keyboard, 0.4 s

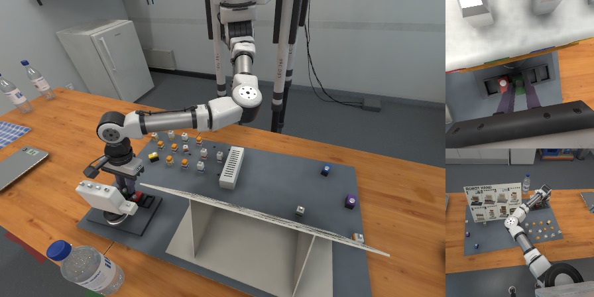R -344 515 375, -20 97 -13, -95 -16 29, 21. Base. Camera 591, -5 70 72, 100 8 0

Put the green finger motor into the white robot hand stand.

> a3 f16 s4 x21
